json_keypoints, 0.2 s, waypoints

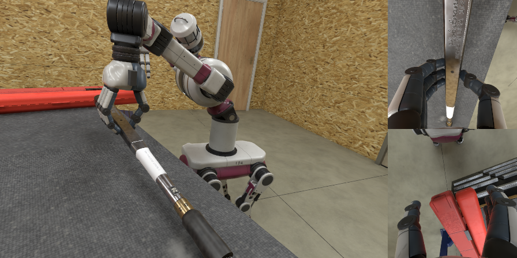R 520 35 321, -2 0 -100, -1 100 0, 126, tips 0 -75 145, 23 74 147, 0 74 147, -23 74 147. L 618 592 264, 8 2 -100, -96 -27 -8, 24, tips 0 22 144, 23 -20 147, 0 -20 147, -23 -19 146. Camera 625 1115 447, -32 -88 -34, -95 31 8
{"right": {"points": [522.4, 35.4, 441.3, 520.1, -37.6, 321.3, 519.4, 108.5, 321.4], "thumb": [0.0, -75.3, 145.1], "index": [23.0, 73.6, 146.7], "middle": [0.0, 73.6, 146.7], "ring": [-23.0, 73.6, 146.7]}, "left": {"points": [608.3, 589.8, 383.9, 596.5, 585.9, 262.5, 638.9, 598.0, 266.1], "thumb": [0.0, 22.1, 144.3], "index": [23.0, -20.3, 146.6], "middle": [0.0, -19.9, 146.6], "ring": [-23.0, -19.5, 146.3]}}

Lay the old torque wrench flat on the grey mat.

{"right": {"points": [521.1, 34.3, 442.0, 519.0, -38.5, 321.9, 518.2, 107.6, 322.1]}, "left": {"points": [607.3, 588.4, 397.9, 602.6, 587.2, 277.1, 630.6, 595.2, 279.5], "thumb": [0.0, -8.8, 128.7], "index": [23.0, -1.2, 139.7], "middle": [0.0, -1.6, 139.7], "ring": [-23.0, -3.4, 140.2]}}
